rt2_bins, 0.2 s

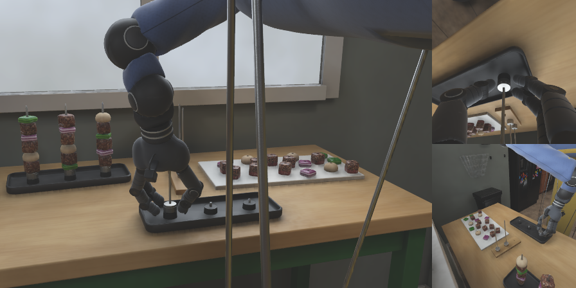R 623 76 39, 31 -22 -92, 58 82 0, 34, tips 0 -29 176, 15 27 178, -15 28 177. Camera -246 346 414, 89 -38 -26, -39 -92 2

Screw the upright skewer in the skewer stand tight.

0 127 127 128 128 128 182 198 128 128 128 128 128 128 128 128 129
